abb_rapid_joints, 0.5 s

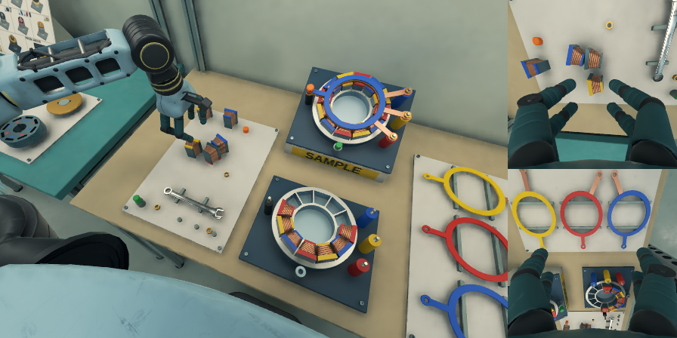R joints 133 74 -119 112 -75 98 36, 413 -340 1131, 0 0 -100, -100 0 0, 112, tips 19 -66 131, 19 66 131, -19 66 131, -19 -66 131. L joints 74 78 -74 117 83 -84 33, 441 327 1016, 14 -2 -99, -99 9 -14, 42, tips 18 29 131, 19 -29 131, -19 -29 131, -19 29 131. Torso joints 758. Base. Camera 118 27 1446, 51 21 -83, 38 -93 0
T_ROB_R: MoveAbsJ [133.3,74.1,-119.2,111.7,-74.9,97.8,36.0], vmax, fine, tool0;
T_ROB_R: g_MoveTo 111.7;
T_ROB_R: Set_thumb [18.6,-65.9,131.1];
T_ROB_R: Set_index [18.6,65.8,131.2];
T_ROB_R: Set_middle [-18.6,65.7,131.2];
T_ROB_R: Set_ring [-18.6,-65.7,131.2];
T_ROB_L: MoveAbsJ [73.8,78.0,-74.4,117.0,82.6,-84.3,33.2], vmax, fine, tool0;
T_ROB_L: g_MoveTo 41.9;
T_ROB_L: Set_thumb [18.3,29.0,131.2];
T_ROB_L: Set_index [18.6,-29.1,131.1];
T_ROB_L: Set_middle [-18.6,-29.0,131.0];
T_ROB_L: Set_ring [-18.6,29.1,131.0];
Set_torso [758.0];
Set_base [0.0,0.0,0.0];

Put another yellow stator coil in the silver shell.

T_ROB_R: Set_index [18.6,65.7,131.2];
T_ROB_L: MoveAbsJ [69.6,80.4,-76.1,111.8,79.8,-78.6,35.0], vmax, fine, tool0;
T_ROB_L: g_MoveTo 42.4;
T_ROB_L: Set_thumb [18.3,29.2,131.2];
T_ROB_L: Set_index [18.6,-28.9,131.1];
T_ROB_L: Set_middle [-18.6,-29.3,131.0];
T_ROB_L: Set_ring [-18.6,29.4,131.0];
Set_base [-0.1,0.0,0.0];
